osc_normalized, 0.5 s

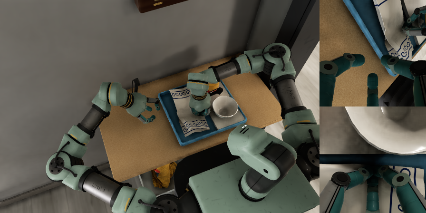R 442 -86 26, 0 -13 -99, -87 49 -7, 0, tips 0 -6 147, 6 3 149, -5 3 148. L 474 123 115, 0 -57 -82, 0 -82 57, 29, tips 0 23 146, 20 -11 147, -19 -11 146. Base. Camera -74 246 1006, 53 -15 -84, -35 -94 -5

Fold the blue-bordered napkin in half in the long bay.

[-0.076, 0.000, 0.281, 0.010, -0.008, -0.086, 1.00, 0.000, -0.071, 0.039, 0.096, 0.055, 0.067, -0.096, 0.056, 0.066, 0.000, -0.001, 0.000, 0.000, 0.000, 0.000, 0.58, 0.000, 0.000, 0.000, 0.000, 0.000, 0.000, 0.000, 0.000, 0.000, 0.000, 0.000, 0.000]
